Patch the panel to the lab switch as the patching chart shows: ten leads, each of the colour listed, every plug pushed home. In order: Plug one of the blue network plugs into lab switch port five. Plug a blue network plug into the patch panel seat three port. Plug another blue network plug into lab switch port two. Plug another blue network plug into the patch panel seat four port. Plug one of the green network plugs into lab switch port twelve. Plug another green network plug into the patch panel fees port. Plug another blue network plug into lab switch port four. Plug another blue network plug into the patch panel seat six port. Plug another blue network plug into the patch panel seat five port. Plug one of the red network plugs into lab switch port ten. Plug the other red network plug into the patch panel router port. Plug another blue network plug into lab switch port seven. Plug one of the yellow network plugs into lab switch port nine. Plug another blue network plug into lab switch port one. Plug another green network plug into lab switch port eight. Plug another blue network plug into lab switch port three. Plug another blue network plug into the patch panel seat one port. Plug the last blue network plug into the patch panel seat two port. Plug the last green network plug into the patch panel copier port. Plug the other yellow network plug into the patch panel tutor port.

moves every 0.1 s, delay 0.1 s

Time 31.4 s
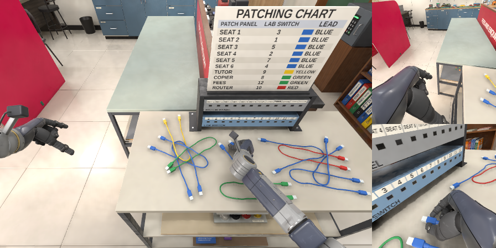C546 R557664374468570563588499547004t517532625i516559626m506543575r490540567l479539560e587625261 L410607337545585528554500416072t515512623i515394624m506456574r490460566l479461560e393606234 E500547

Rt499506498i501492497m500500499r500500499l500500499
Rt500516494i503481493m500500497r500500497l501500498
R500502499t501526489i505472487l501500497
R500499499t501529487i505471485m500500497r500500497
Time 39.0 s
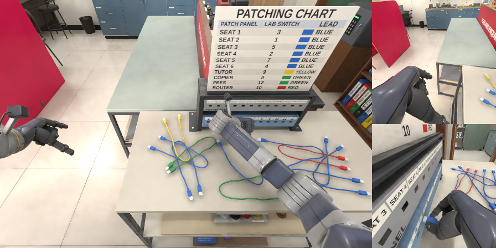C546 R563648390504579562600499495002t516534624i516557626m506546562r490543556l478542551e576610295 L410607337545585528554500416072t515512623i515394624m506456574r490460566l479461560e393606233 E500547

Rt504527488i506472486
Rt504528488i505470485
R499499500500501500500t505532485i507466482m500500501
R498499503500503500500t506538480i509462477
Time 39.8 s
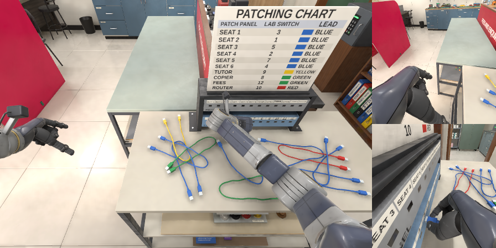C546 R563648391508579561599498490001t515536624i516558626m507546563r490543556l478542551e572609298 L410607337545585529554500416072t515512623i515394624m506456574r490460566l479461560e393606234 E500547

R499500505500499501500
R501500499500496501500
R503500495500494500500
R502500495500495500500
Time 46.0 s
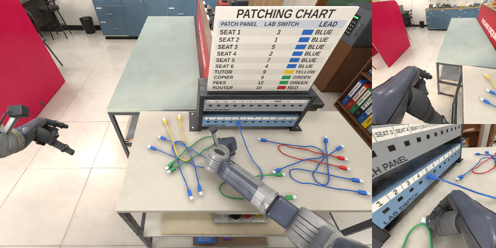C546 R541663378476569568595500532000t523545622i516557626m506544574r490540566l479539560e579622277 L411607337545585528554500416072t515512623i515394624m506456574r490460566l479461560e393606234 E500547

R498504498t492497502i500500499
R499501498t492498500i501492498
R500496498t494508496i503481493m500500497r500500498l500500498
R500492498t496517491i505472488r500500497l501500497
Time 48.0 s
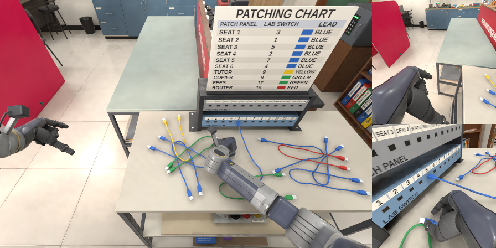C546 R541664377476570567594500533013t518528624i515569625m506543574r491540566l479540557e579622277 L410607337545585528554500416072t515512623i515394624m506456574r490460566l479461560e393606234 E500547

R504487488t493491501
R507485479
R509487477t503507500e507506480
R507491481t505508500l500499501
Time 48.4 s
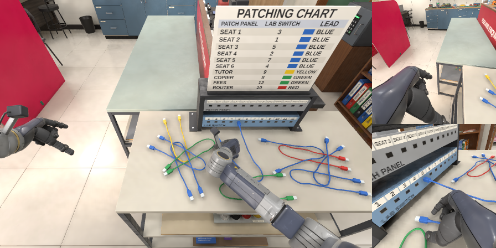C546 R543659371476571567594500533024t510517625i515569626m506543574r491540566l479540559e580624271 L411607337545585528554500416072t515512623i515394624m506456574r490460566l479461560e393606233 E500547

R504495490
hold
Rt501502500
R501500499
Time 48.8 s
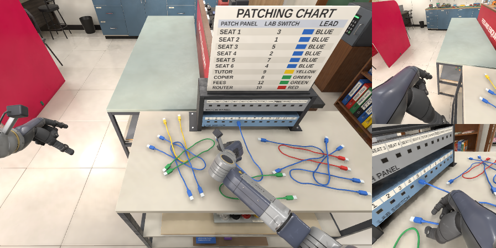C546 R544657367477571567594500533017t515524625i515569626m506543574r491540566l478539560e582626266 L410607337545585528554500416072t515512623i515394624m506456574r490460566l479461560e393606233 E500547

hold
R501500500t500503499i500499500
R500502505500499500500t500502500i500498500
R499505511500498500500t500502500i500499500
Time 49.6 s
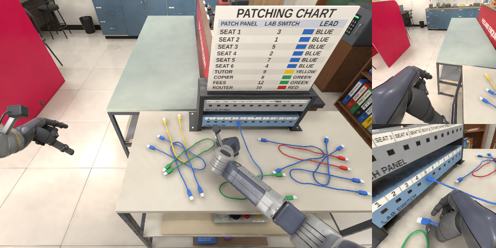C546 R543661376473571566593500537010t515529624i515565625m506543574r491540566l479539559e581623272 L410607337545585528554500416072t515512623i515394624m506456574r490460566l479461560e393606233 E500547

R498510505
R500507501t500505500i500495500
R499506499
Ri500495500
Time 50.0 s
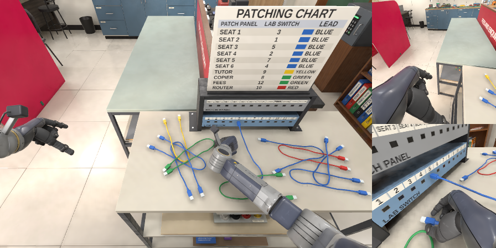C546 R542664379473570566592500538009t516529625i516564626m506543574r491540566l479539560e580622276 L410606337545585529554500416072t515512623i515394624m506456574r490460566l479461560e393606234 E500547

R498506499t498505500i500493500
Rt498505500i500493500
Rt498505500i500492500
R498506498t499506498i501492497
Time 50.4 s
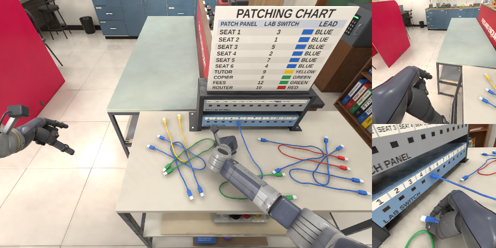C546 R542664380473570566592500538003t516534625i516560627m506543574r491540566l479539560e580622276 L410607337545585528554500416072t515512623i515394624m506456574r490460566l479461560e393606234 E500547

R498505498t500516494i503481492m500500498r499500498l500501498e501498503
R499503498t502526489i505472486m500500497r500500497l500500497
R500498498t502528487i505470485m500500497
R500494498t502529487i505470485m500500497r500500497l501500497
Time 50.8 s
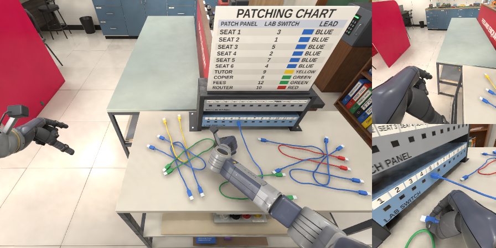C546 R541664379473570566592500538000t517535624i516558626m506544572r490540563l479539557e580622277 L410607337545585528554500416072t515512623i515394624m506456574r490460566l479461560e393606234 E500547

R500489499t502525489i505473488m500500497r500500497
R501487499t500517494i503481493m500500497l501501498
R501492498t500513496i502485495m500500497r500500497l500500498
Ri503484494m500500497l500500498
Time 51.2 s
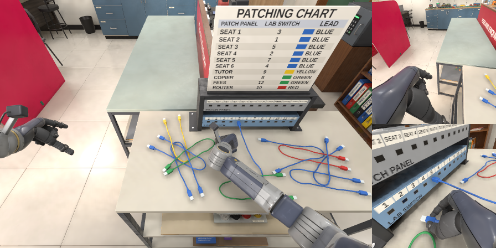C546 R541660379473571565592500538001t516536624i516559626m507544568r491540560l479540555e581622276 L410607337545585528554500416072t515512623i515394624m506456574r490460566l479461560e393606233 E500547

Rm500500497r500501497l500500498
Rm500500497l500501498
R501499499
R501493499500502500500t501515495i502486495m500501498r499501499l500501499
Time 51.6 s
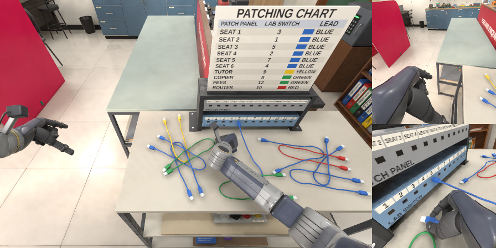C546 R541660379473571565592500538001t516534625i516558626m507544564r491541557l479540552e581622276 L410607337545585528554500416072t515512623i515394624m506456574r490460566l479461560e393606233 E500547

R501484499499504500500
R502472498498507500500e499493513
R504461497498510499500t502515495r500501499l500501499e499490518
R505453497498512499500t502516494i502484494e496488523
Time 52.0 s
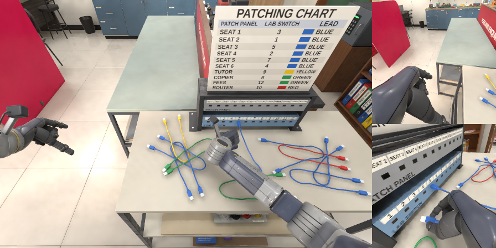C546 R542651378478572566595501531002t516534625i516558626m507545563r490542557l478541551e580620279 L410607337545585528554500416072t515512623i515394624m506456574r490460566l479461560e393606233 E500547

R505449497497513500500t502519493i503481493r500501499e494484526
R505448498497513500500t503522492i504479491e492481529
R505450499497513500500t503524490i505476489e490479530
R505461503498512500500t503527489i504473487e489480527
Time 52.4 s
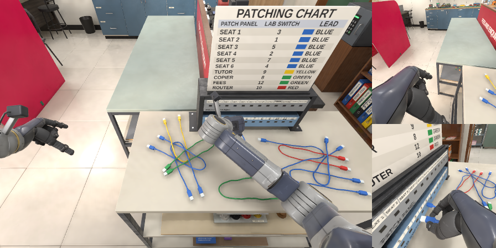C546 R544629377491575566599501512001t516535624i517558626m507545563r490543556l478542551e578614290 L410607337545585528554500416072t515512623i515394624m506456574r490460566l479461560e393606233 E500547

R504474508498510500500t504529487i505471486
R503492513499507500500t503526489i505474488
R502504515499504500500t502518494i502482493m500500499
R501507513t502514496i502486495
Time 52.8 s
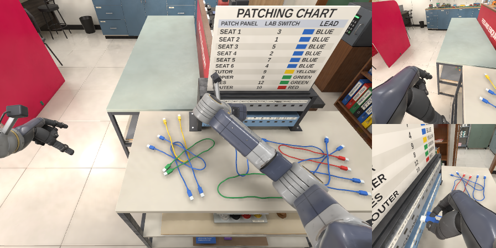C546 R546621382500576565600501499001t516535624i516558626m507545563r490543556l478542550e573606299 L411606337545585528554500416072t515512623i515394624m506456574r490460566l479461560e393606233 E500547

R501504509
R502501504
Rt502515495
R501500499
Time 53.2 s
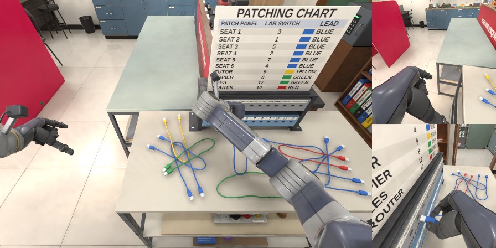C546 R546623385500577564600501498002t516534625i516558626m507545562r490543556l478542550e571605301 L410606337545585528554500416072t515512623i515394624m506456574r490460566l479461560e393606233 E500547

hold
hold
hold
hold
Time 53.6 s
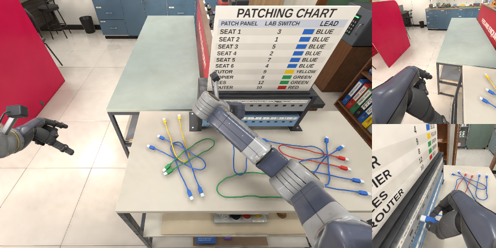C546 R546623386500577564600501499002t516535625i516558626m507545562r490543556l478542550e571605301 L410606337545585528554500416072t515512623i515394624m506456574r490460566l479461560e393606233 E500547

hold
hold
R501499499
hold
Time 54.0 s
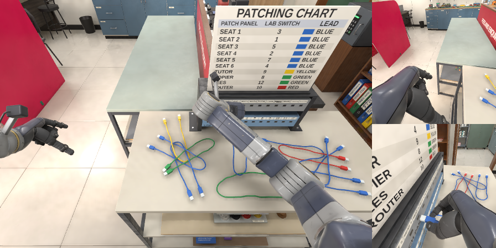C546 R546623385500577564600501499002t516535625i516558626m507545562r490543556l478542550e571605301 L410606337545585528554500416072t515512623i515394624m506456574r490460566l479461560e393606233 E500547

hold
hold
hold
hold
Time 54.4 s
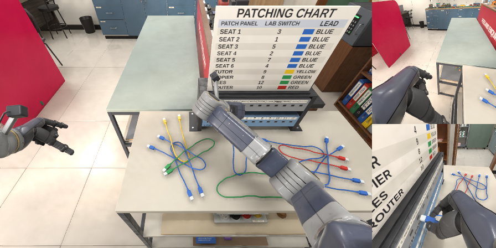C546 R546623386500577564600501499002t516535625i516558626m507545562r490543556l478542550e571605301 L410606337545585528554500416072t515512623i515394624m506456574r490460566l479461560e393606233 E500547

hold
hold
hold
R500499501498500500500
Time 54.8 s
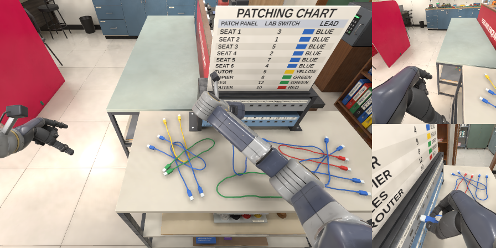C546 R546623386500577564600501499002t516535625i516558626m507545562r490543556l478542550e571605301 L410606337545585528554500416072t515512623i515394624m506456574r490460566l479461560e393606233 E500547

R500499503496500500500
R500499505497500500500
R500499505
R501499502
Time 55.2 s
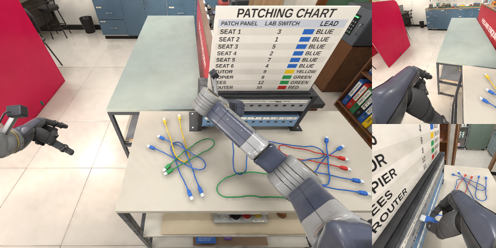C546 R546623387500579561600501498002t516535625i516558626m507545562r490543556l478542550e570603302 L410606337545585528554500416072t515512623i515394624m506456574r490460566l479461560e393606233 E500547

hold
hold
hold
R500499500500501500500
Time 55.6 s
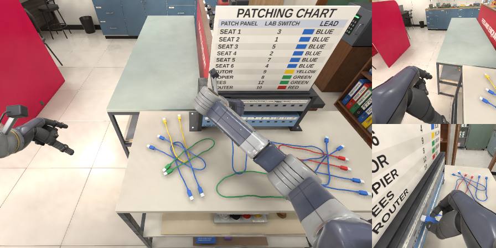C546 R546623388500579561600501499002t516535625i516558626m507545562r490543556l478542550e569603303 L410606337545585528554500416072t515512623i515394624m506456574r490460566l479461560e393606233 E500547

R500498501500502500500
R500498501500502500500
R500498501t503516494i502484494m500500501
R500499502500502500500t503519493i503481493
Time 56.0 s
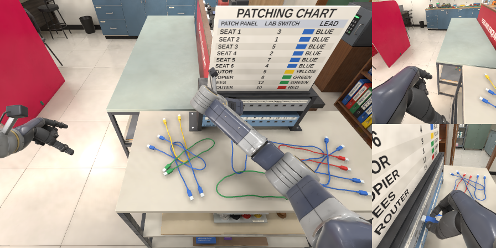C546 R545623388502579561600501496002t516535625i516558626m507545562r490543556l478542550e568602304 L410606337545585528554500416072t515512623i515394624m506456574r490460566l479461560e393606233 E500547

R500499503t504522491i504479491
R500499502500501500500t504524490i504476490
Rt504527489i505473488
Rt504528487i504470485
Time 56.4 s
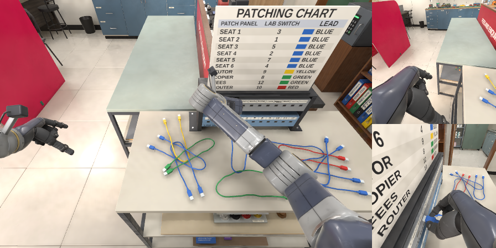C546 R545623389503580560600501494001t516536624i518559626m507545563r490543556l478542550e567601305 L410606337545585528554500416072t515512623i515394624m506456574r490460566l479461560e393606233 E500547

hold
Rt505528487
R500499500t506532484i507466482
R499499503501503500500t506538480i508461477
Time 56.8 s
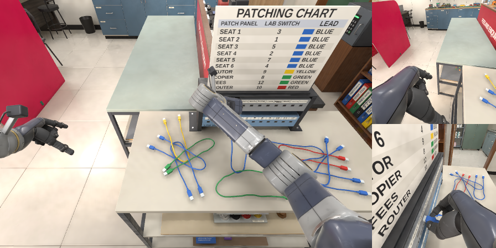C546 R545623389503580561600501494000t516536624i516559626m507545563r490543556l478542550e567601305 L410606337545585528554500416072t515512623i515394624m506456574r490460566l479461560e393606233 E500547

R498499505501505500500t507538479i509460476
R498499508t507538478
R499499511i509460475
hold
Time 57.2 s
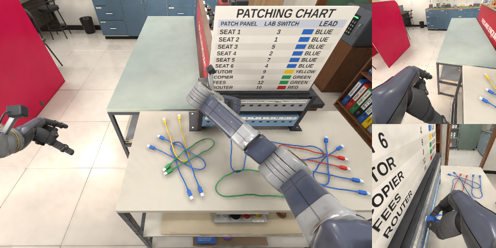C546 R545623392507579560599500489000t514538623i515560626m507545563r490543556l478542550e564599307 L410606337545585529554500416072t515512623i515394624m506456574r490460566l479461560e393606234 E500547

Rt509535481i510458475
R502500500501496500500
R504500495501494500500i510457474
R503500495500495501500
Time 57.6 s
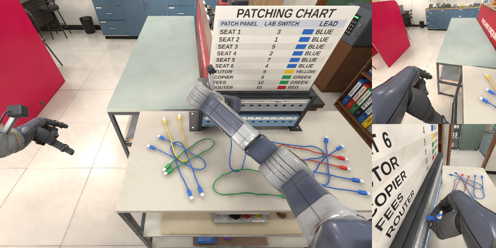C546 R545623391505579561600500492000t515539623i515560626m507545563r490543556l478542550e564599307 L411606337545585528554500416072t515512623i515394624m506456574r490460566l479461560e393606234 E500547

hold
hold
hold
hold
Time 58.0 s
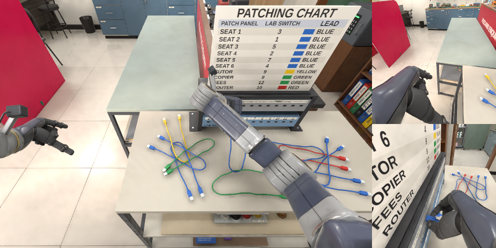C546 R545623390502579561600501496000t517538623i515560626m507545563r490543556l478542550e567601304 L410606337545585528554500416072t515512623i515394624m506456574r490460566l479461560e393606233 E500547

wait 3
Rt503520492i504477491
Rt499500500i500499500
Rt500499500i499502500
Rt500498500i499503500
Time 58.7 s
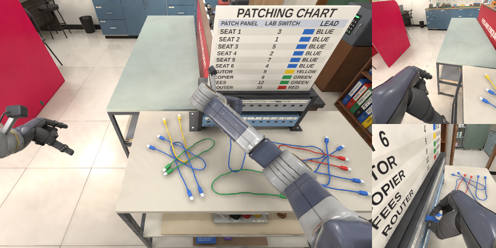C546 R545623390502579561600501496001t517537624i517560626m507545563r490543556l478542550e567601304 L411606337545585528554500416072t515512623i515394624m506456574r490460566l479461560e393606233 E500547

Rt500497499i499503499
Rt499493500i499506499m500500502r500499502l500499501
Ri499504499m500500504r500497503l501498505
Ri500502500m500499504r500498506l500499504
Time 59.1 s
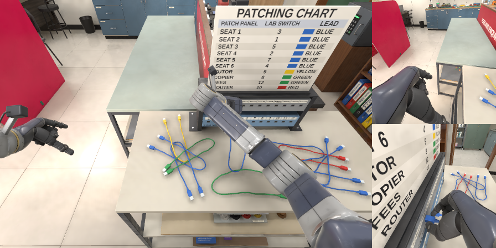C546 R545623390502579561600501495007t516532624i515564626m507545563r490542556l478541551e567601305 L411606337545585528554500416072t515512623i515394624m506456574r490460566l479461560e393606233 E500547

R501499499i500499500m500499507r500499504l501498504
Rt499499500l500499504
R501497497m499501504r500500502l501499504e502496502
R501494495m499500502r500500502l500501503
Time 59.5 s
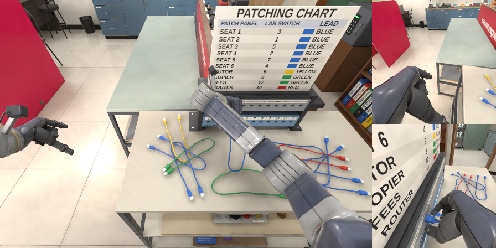C546 R545623390502579561600501495012t516528624i515566625m507543571r490540561l479539556e567601305 L410606337545585528554500416072t515512623i515394624m506456574r490460566l479461560e393606233 E500547

R502487490500499500500m500500502r500500502l500500502
R501479483500497500500m500500502r500500502l500500501
R503474478501494500500t500499500i500501500m500500502r500500502
R506476477501490500500r500500502
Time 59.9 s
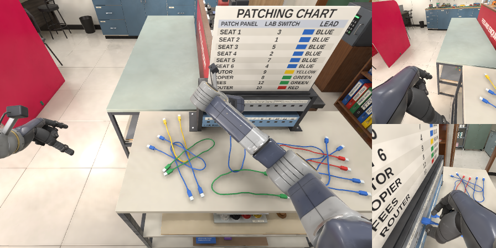C546 R545617386501579561600501497012t515528624i515566625m506544573r490540564l478539559e570601304 L410607337545585528554500416072t515512623i515394624m506456574r490460566l479461560e393606233 E500547

R511484480501486500500t500498500
R516496483501483500500e531512477
R520506485501482500500i500501500e533516469
R523511487501482500500e531519462
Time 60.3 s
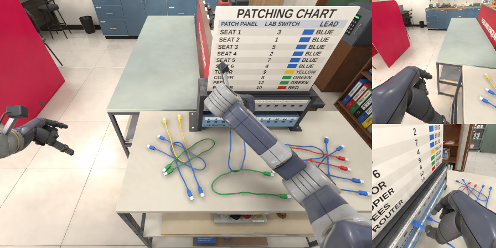C546 R549611378489578561598501518014t515526624i515567625m506544574r490540566l478539560e581605297 L411607337545585528554500416072t515512623i515394624m506456574r490460566l479461560e393606233 E500547

R524514487501482501500e528520457
R524515487501481501500e524519454
R524514488501481501500e519516453
R524514488502481501500e515512454
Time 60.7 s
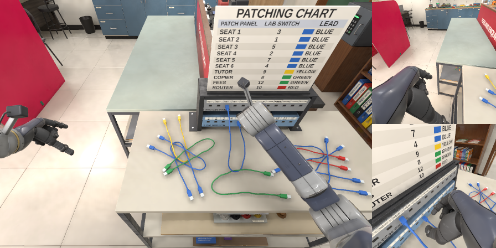C546 R558616372471577556590501544015t515526624i515568626m506544575r490540566l478539560e593614279 L410607337545585528554500416072t515512623i515394624m506456574r490460566l479461560e393606233 E500547

R524514488502481501500
R524514488501482501500
R523513488501482500500
R523513488501481500500
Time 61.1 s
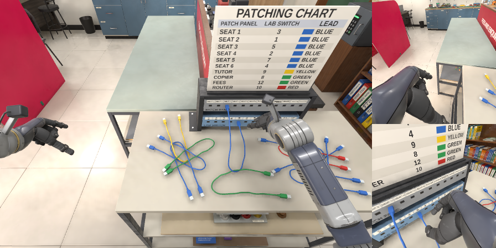C546 R568623367455576547574501568015t515526624i515568626m506544575r490540566l478539560e599618259 L410606337545585528554500416072t515512623i515394624m506456574r490460566l479461560e393606233 E500547

R523513488501481501500e519488475
R524513489501481501500e521484480
R525514489500481501500
R524515489500481501500
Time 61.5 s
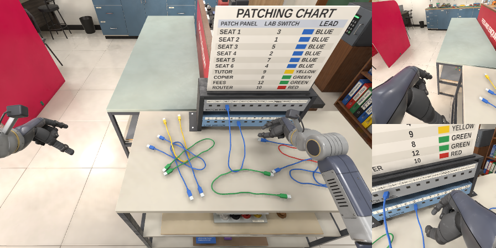C546 R577629362443575534552500586015t515526624i515568626m506544575r490540566l478539560e606614248 L410606337545585528554500416072t515512623i515394624m506456574r490460566l479461560e393606233 E500547

R523514489501482501500
R522514488501481502500
R522514488500481502500
R521514489500481501500
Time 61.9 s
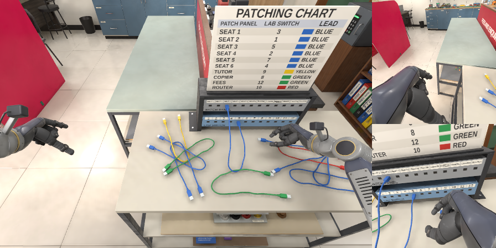C546 R588636357434573517526501597015t515526624i515568626m506544575r490540566l478539560e611609246 L410606337545585528554500416072t515512623i515394624m506456574r490460566l479461560e393606233 E500547

R520514489501481501500
R520514490501481501500
R521514490500481501500
R522514490500481501500
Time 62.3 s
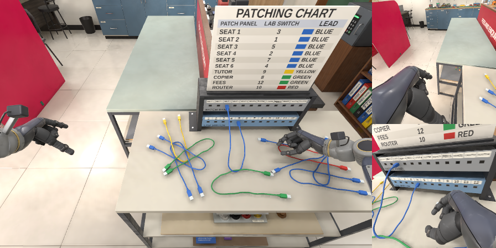C546 R597642352431572498498500600015t515526624i515568626m506544575r490540566l478539560e613606253 L410606337545585528554500416072t515512623i515394624m506456574r490460566l479461560e393606233 E500547

R519515490500483501500
R515516491500485500500
R509518492500489500500
R503520494500495500500
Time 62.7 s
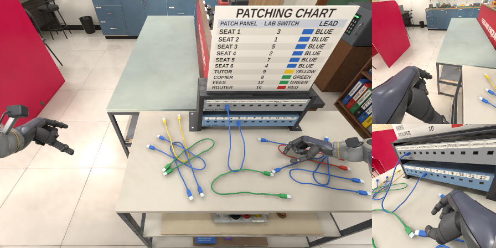C546 R605649348432571480472500596015t515526624i515568626m506544575r490540566l478539560e614600267 L410606337545585528554500416072t515512623i515394624m506456574r490460566l479461560e392606233 E500547

R500518496500498500500
R499513498
R499507499
R499503499
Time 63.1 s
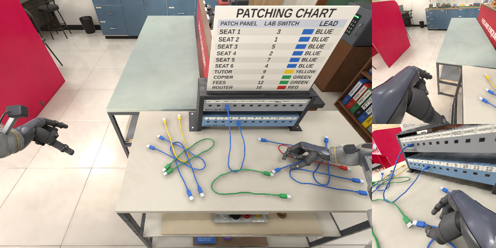C546 R606656346433570477467499594015t515526624i515568626m506544575r490540566l478539560e611600273 L410606337545585528554500416072t515512623i515394624m506456574r490460566l479461560e393606233 E500547

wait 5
R499499499
hold
hold
hold
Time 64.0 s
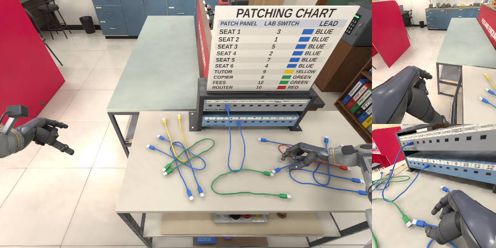C546 R605657346433571477467500594015t515526624i515568626m506544575r490540566l478539560e611600273 L410606337545585528554500416072t515512623i515394624m506456574r490460566l479461560e393606233 E500547

R495501497500499500500
R490504495500498500500i500499500
R486507492500498499500e501507490
R483510491500497500500
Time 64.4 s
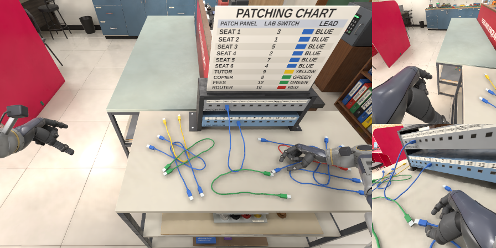C546 R603659345434571476465500594015t515526624i515568626m506544575r490540566l478539560e611601271 L410606337545585528554500416072t515512623i515394624m506456574r490460566l479461560e393606233 E500547

R487511493500498500500t500504500i500495499m500500499
R492512496500499500500t500502501i500496500m500500499
R496509498t500504500i500495500m499500500
R497506499t500504500i500496500m500500501
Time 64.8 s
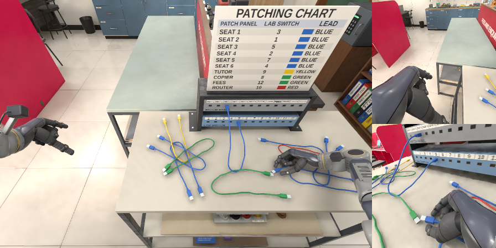C546 R598664343434571474463500593011t515528624i515564625m506544574r490540566l478539560e610604269 L410606337545585528554500416072t515512623i515394624m506456574r490460566l479461560e393606233 E500547

R499504499t499505500i500495500
Ri500495500
Rt498505500i500495500
Rt498505500i500494500
